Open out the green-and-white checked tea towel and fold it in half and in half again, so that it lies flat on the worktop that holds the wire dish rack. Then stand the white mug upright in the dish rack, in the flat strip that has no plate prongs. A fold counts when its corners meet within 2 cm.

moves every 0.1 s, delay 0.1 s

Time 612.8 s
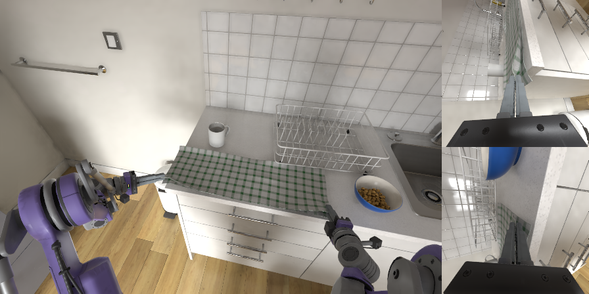C543 R599669352512540591494591460002e565564261 L439672385586523546493594466002e428584301

R500500500
hold
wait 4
R500500500500500500514 L500500500501500500515
R500500500500500500510 L500500500501500500510
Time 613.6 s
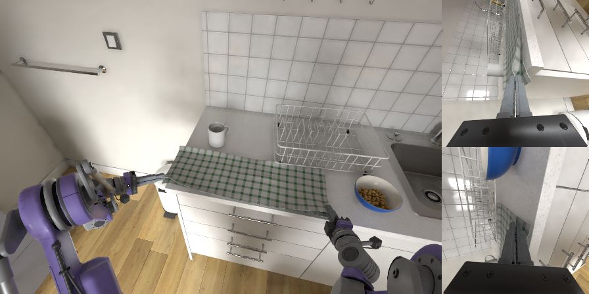C543 R599669352512540591494591460002e565564262 L439672385586523546493594466002e428584302

L500500500500500500500
hold
hold
hold
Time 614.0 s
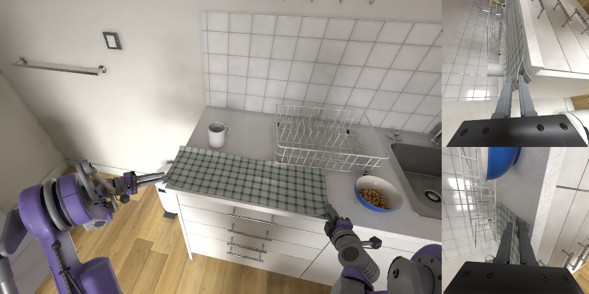C543 R599669352512540591494591460012e565564262 L439672385586523546493594467012e428584302

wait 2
R500498496499500500500 L496500498
R499496491497500500500 L491499495
R498494485495501500500 L486498495
R496492482494501500505 L483499498500500500504
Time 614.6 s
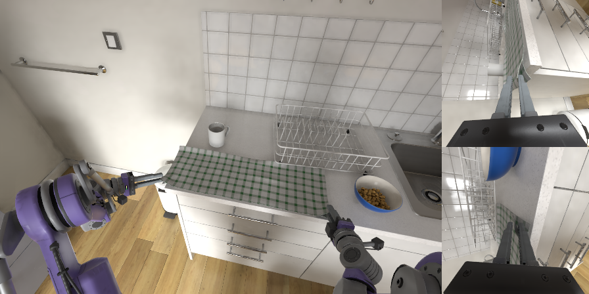C543 R599668351512542590494591458012e563562259 L437671384586523546493594467012e427584301

R493490482495501500500 L482499504502501501500
R487490484495501500500 L483500511505502502510
R473491489496501500500 L487500523508503504500
R459492495498501500500 L492501532510504506503
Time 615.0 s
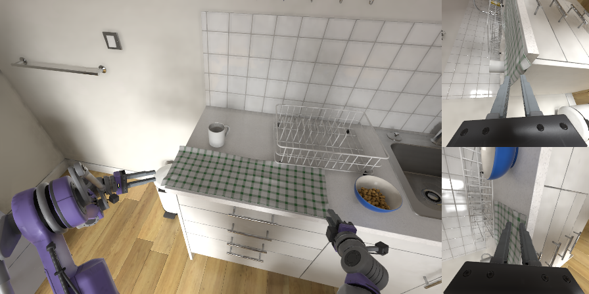C543 R595663343513550585493586450017e555557246 L429671387586522545490595472022e424587301

R454495502500501500500 L497501531508503505500
R454498507501501500504 L500501524505501503503
R453499509 L502500518504501502500
R450498510501499500505 L502500516504501502503
